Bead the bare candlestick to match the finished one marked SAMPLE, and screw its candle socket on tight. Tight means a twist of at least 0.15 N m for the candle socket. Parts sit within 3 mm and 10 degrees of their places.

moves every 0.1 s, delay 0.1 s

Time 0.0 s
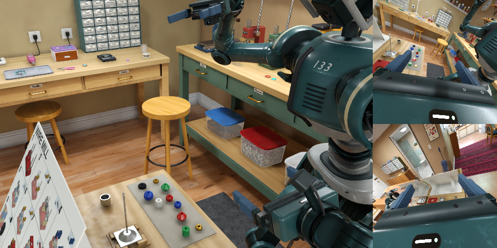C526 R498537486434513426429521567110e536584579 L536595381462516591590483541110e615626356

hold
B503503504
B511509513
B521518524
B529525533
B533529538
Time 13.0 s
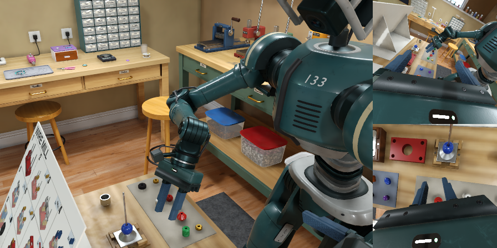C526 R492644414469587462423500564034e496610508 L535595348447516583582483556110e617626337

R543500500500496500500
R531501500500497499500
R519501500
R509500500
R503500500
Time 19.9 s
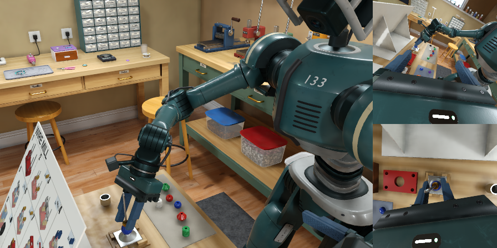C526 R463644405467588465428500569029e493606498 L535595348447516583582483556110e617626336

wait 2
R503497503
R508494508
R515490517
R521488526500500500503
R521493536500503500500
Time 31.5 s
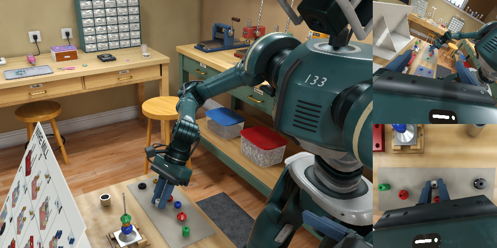C526 R480655437465587466431500573017e505610530 L535595348447516583582483556110e617626337

R499485500
R498472496
R495460490e484485489
R492456480500499500500
R488456471500498500500
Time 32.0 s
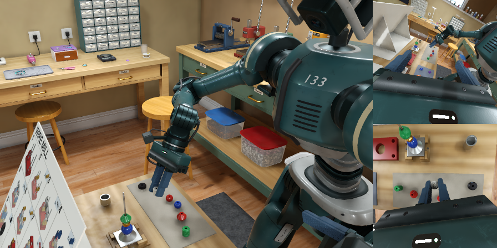C526 R478638432465587466431500572017e498604525 L535595348447516583582483556110e617626337

R486457467500497500500
R484459466500497500500
R483465466500498500500
R482474468500498501500
R485485475
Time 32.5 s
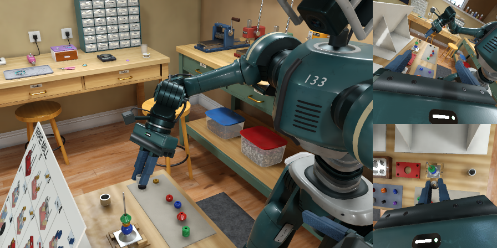C526 R470620416467588465428500569017e490597508 L535595348447516583581483556110e617626337

R490495484
R495499492499500500500
R498500497
hold
hold
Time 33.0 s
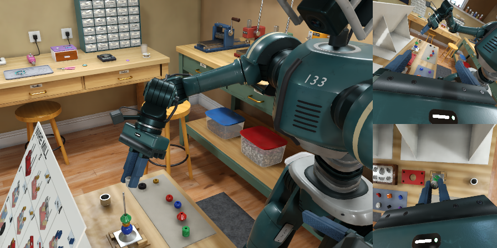C526 R467617409467587464427501569017e488594500 L535595348447516583582483556110e617626337

R497501497
R493501494
R492501491
R492502492
R495504495
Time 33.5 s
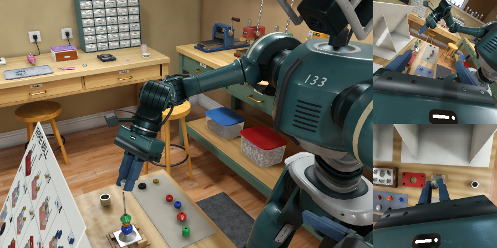C526 R464618406467587464427501569017e488594497 L535595348447516583581483556110e617626337

R498506498
R500506500
R500505500
R500504500
hold
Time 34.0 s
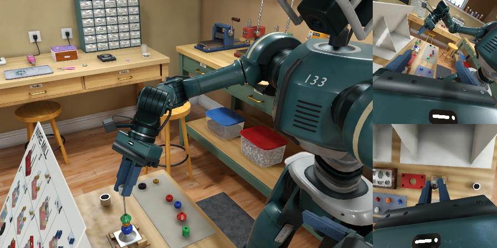C526 R463621405467587464427501569017e489595496 L535595348447516583582483556110e617626337

hold
R500505500
R500511500
R500520501
R500526500
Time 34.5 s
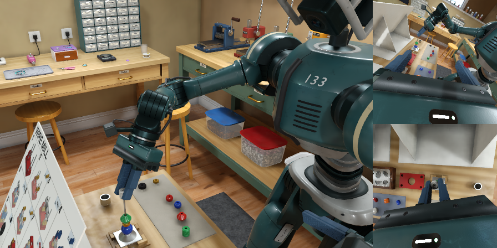C526 R463625406467587464427501569017e489598497 L535595348447516583582483556110e617626337

R500524500
R500520500
R500514500
R500509500500500500515
R500504500500500500513
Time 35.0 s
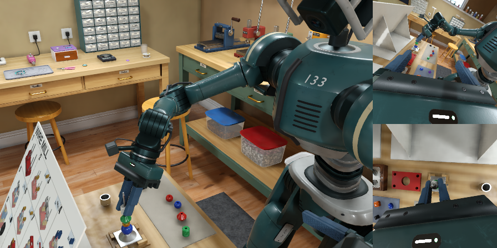C526 R463635406467587464427501569022e491602498 L535595348447516583582483556110e617626337

hold
R500500500
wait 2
R504498504
R508494510
R514490519
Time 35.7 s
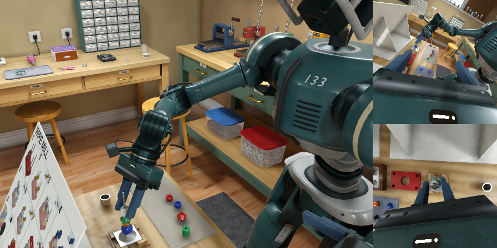C526 R464635406467587464427500569030e491602499 L535595347447516583581483556110e617626337

R518489528500501500503
R512497538500503500500
R503507545500505500505
R497514549500506499500
R495515549500506499500
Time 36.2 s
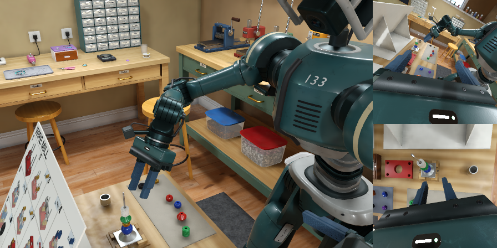C526 R469633423465587465430500572036e494602515 L535595347447516583582483556110e617626337

R495515549501506500500
R495515549501505500505
R495514545500505500500
R496512539500505500500
R497509528
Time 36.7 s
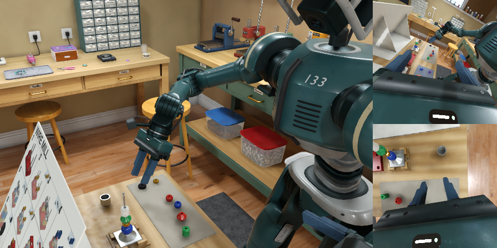C526 R466642452461587470439501579041e507600542 L535595348447516583582483556110e617626337

R498506517500502500500
R499503508
hold
hold
hold
